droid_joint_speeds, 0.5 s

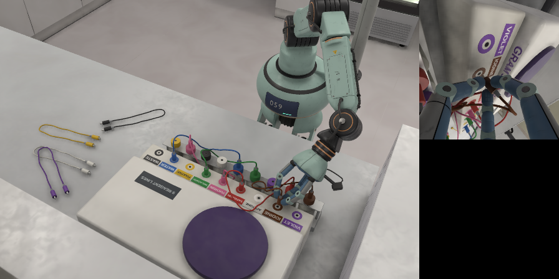R joints -31 42 74 -63 47 93, 678 232 152, 66 -32 -68, 63 -24 73, 12, tips 0 -16 147, 12 4 147, -12 4 147. Torso joints 298. Base. Camera 1360 392 1027, -62 -35 -70, -50 86 1

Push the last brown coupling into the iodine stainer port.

[0.02, -0.01, 0.03, 0.02, -0.05, 0.02, 1.00, 0.000, 0.000, 0.000, 0.000, 0.000, 0.000, 0.000, 0.000, 0.000, 0.000, 0.000, 0.000, 0.000]
